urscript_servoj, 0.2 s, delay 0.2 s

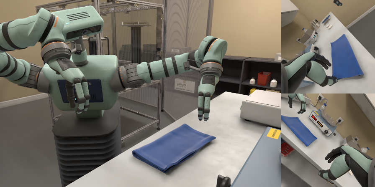R joints 133 36 -76 77 -109 81 -169, 590 97 1018, 0 0 -100, 76 65 0, 33, tips 13 16 104, 18 62 105, 3 62 105. L joints -39 103 74 100 131 -76 16, 508 434 956, 0 0 -100, -93 36 0, 33, tips 12 -17 105, 18 -62 105, 3 -63 105. Torso joints 92. Camera 1035 221 1181, -96 6 -29, 6 100 0
servoj([2.3243, 0.6276, -1.3294, 1.3397, -1.9049, 1.4052, -2.9538]) # right
rq_move(150) # right
set_thumb([0.013, 0.016, 0.104]) # right
set_index([0.018, 0.062, 0.105]) # right
set_middle([0.003, 0.062, 0.105]) # right
servoj([-0.6789, 1.7989, 1.2889, 1.7439, 2.2931, -1.3292, 0.2708]) # left
rq_move(149) # left
set_thumb([0.012, -0.017, 0.105]) # left
set_index([0.018, -0.062, 0.105]) # left
set_middle([0.003, -0.063, 0.105]) # left
set_torso([0.092])

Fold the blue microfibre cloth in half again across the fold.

servoj([2.3222, 0.6264, -1.3302, 1.3378, -1.9052, 1.4044, -2.9543]) # right
rq_move(151) # right
servoj([-0.7425, 1.7694, 1.2521, 1.6776, 2.5601, -1.2416, -0.2364]) # left
rq_move(150) # left
set_thumb([0.012, -0.016, 0.105]) # left
set_index([0.018, -0.063, 0.105]) # left
